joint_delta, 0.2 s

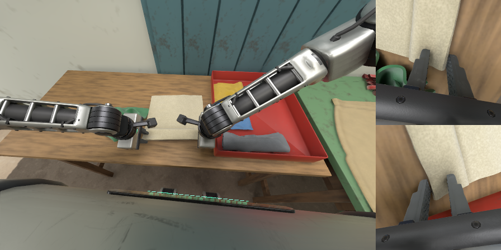R joints 99 12 -130 121 56 -54 31, 339 -25 822, 27 11 -96, 96 1 27, 25. L joints 73 64 -109 137 42 -66 -4, 316 197 821, 28 -9 -96, -96 -4 -27, 25. Torso joints 411. Base. Head 5 58. Camera 109 6 1269, 53 5 -85, 9 -100 0

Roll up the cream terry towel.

R496499499505493496507490 L496500498503493499505490 B500500500
